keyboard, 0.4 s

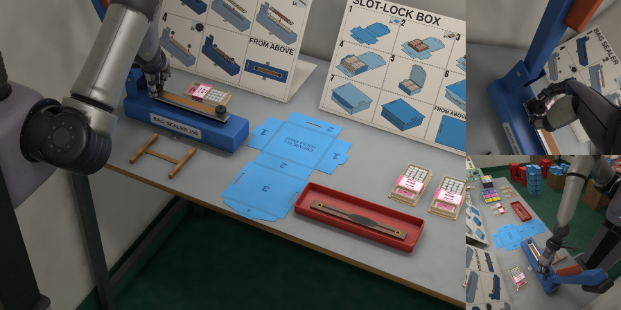R -219 1143 1536, 0 100 0, 16 0 99, 35, tips 12 16 104, 20 63 106, 5 63 105, -8 34 55. Camera 1239, -2 67 75, 100 3 0

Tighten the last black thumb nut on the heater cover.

> d1 r2 q37 x1
